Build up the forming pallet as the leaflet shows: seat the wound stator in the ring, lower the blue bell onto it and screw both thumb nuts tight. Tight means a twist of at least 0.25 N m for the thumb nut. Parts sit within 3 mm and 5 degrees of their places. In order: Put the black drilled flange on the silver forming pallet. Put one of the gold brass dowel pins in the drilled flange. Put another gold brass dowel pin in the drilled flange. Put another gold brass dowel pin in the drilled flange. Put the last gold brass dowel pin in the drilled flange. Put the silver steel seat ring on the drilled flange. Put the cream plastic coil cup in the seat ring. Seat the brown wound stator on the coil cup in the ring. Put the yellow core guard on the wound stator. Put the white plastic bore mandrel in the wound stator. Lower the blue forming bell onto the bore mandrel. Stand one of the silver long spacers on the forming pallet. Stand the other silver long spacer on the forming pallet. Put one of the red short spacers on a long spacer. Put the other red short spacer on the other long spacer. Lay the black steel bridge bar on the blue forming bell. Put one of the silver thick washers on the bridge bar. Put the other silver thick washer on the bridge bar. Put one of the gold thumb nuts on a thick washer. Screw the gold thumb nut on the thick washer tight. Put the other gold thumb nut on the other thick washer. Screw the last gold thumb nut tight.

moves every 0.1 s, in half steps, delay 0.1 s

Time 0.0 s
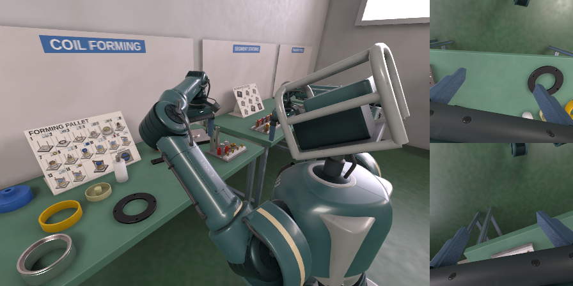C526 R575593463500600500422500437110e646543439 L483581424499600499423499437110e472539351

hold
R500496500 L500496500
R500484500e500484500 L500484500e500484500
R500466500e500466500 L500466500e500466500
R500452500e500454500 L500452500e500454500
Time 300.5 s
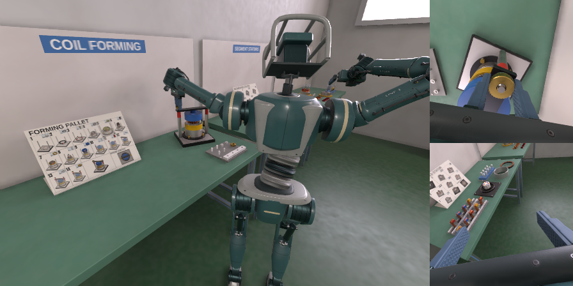C526 R671541529520547586597500478110e673515407 L440594571500600498442502581035e450535497

hold
L498500501500526500500
L498500501503570500500
L498500501503602500500
L498500501503612500500
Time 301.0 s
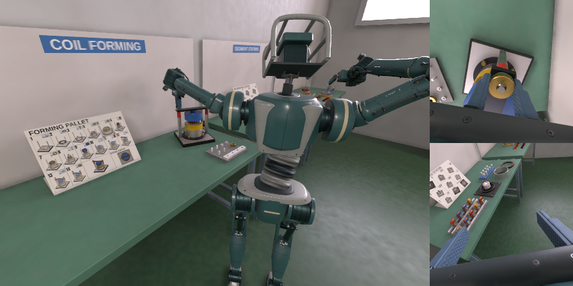C526 R671541529520547586597500478110e673515407 L440594571500600498462502592035e450536497

L498500501503614500500
L500500503503614500500e489524496
L498500504503614500500
L498500504504612499500
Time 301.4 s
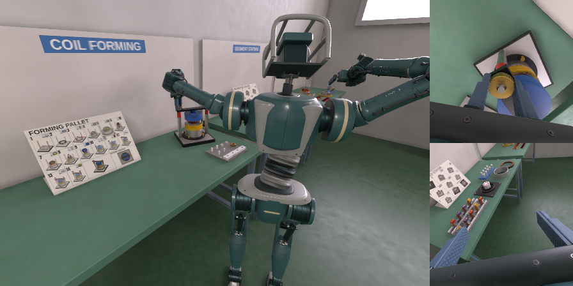C526 R671541529520547586597500478110e673515407 L440594570499600498542502591035e448540497

L498500504504612499500
L500500503504614499500
L500500503504614499500
L500500503503614498500
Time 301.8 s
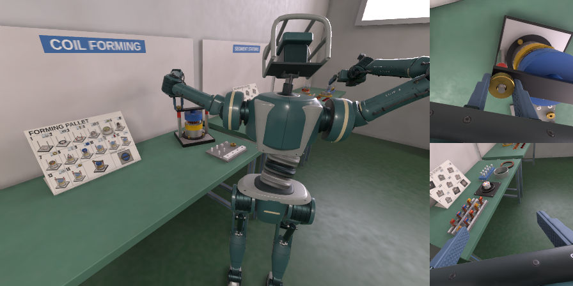C526 R671541529520547586597500478110e673515407 L440594570499600499595502531035e447543496

L500500503503614498500
L500500503503614498500
L500500503503614498500
L500500503503614498500e496516501
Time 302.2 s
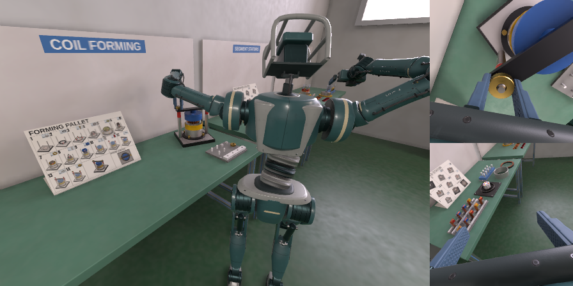C526 R671541529520547586597500478110e673515407 L440594571499600500587501451035e446545496

L500500503502614499500
L501500502502612499500
L501500502502612499500
L501500502503614500500
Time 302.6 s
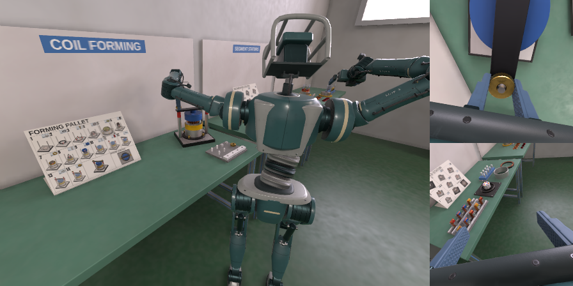C526 R671541529520547586597500478110e673515407 L440594571501600500523500403035e445547496

L501500502504614499500
L501500502503614498500
L501500502503590498500
L501500502503546498500
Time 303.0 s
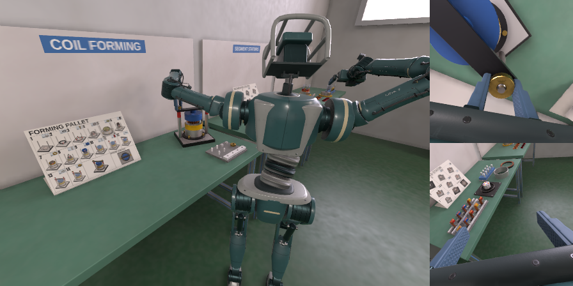C526 R671541529520547586597500478110e673515407 L440594571501600499444500417035e446547497

hold
hold
L501500502502502499510
L501500502502502499509
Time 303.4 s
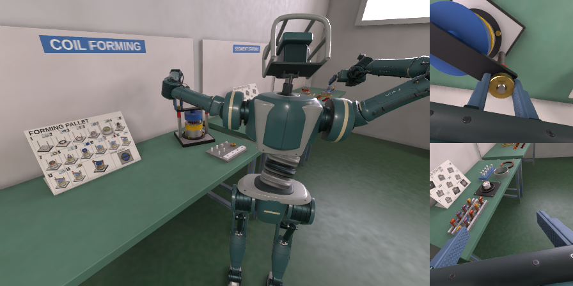C526 R671541529520547586597500478110e673515407 L440594571501600499429500430035e446547497

L500500500
hold
L500498500
L500484500
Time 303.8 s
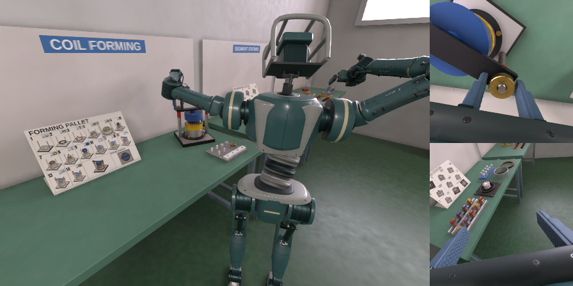C526 R671541529520547586597500478110e673515407 L440594571502600499428501430044e446547497

L500470500e503496500
L506466498500498500500e503494500
L518474494500494500500e500492497
L544486489500484500500e496500488
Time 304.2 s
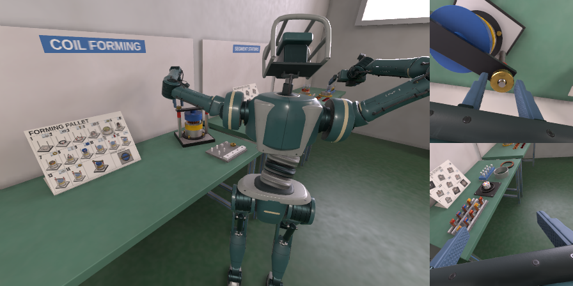C526 R671541529520547586597500478110e673515407 L441589571502600500429501430044e446546497

L571500481500472500504e489518483
L594514475497462500500e488532484
L609520471497454500500e491528492
L617526468497450500500e494518492
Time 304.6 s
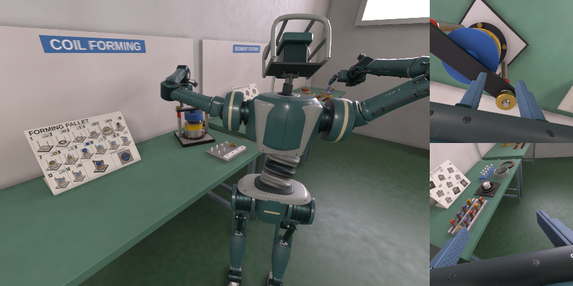C526 R671541529520547586597500478110e673515407 L454588567501600500443501418048e444549494

L620528468500450500500
L620532468499450498500
L620532468499450498500
L620532468499450498500
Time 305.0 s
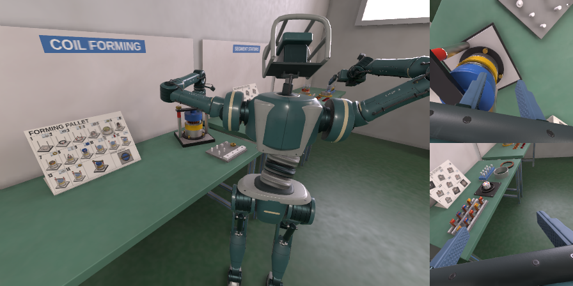C526 R671541529520547586597500478110e673515407 L479594560500600500476500403048e444549494

L620532468499450498500
L620536468499450498500
L617542468499452498500
L609556471499454498500
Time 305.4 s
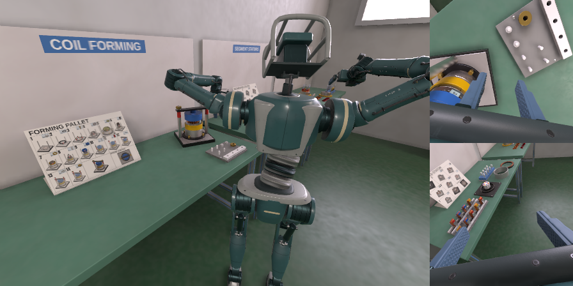C526 R671541529520547586597500478110e673515407 L503601554499600500512500401048e452534500

L602570475500458497500e569462570
L587588478500466497500
L569602482500474497500
L549604488500482497500e552530574
